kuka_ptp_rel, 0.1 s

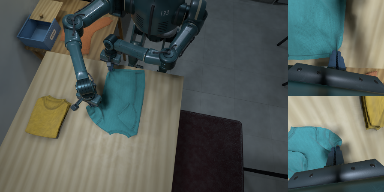R joints 101 22 -109 60 -83 81 42, 620 -191 78, 12 -10 -99, -10 -99 9, 4. L joints 90 -14 -94 86 -103 82 102, 365 -183 44, 23 -10 -97, 1 -99 11, 3. Torso joints 263. Base. Camera 774 118 884, -33 -6 -94, -28 96 4

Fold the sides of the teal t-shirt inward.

R: PTP_REL {A1 0.56, A2 -1.22, A3 -0.11, A4 -0.22, A5 -0.24, A6 0.90, A7 -0.01}
R: GRIP(6.1)
L: PTP_REL {A1 0.20, A2 1.16, A3 0.24, A4 1.79, A5 -0.43, A6 -0.28, A7 1.01}
L: GRIP(0.3)
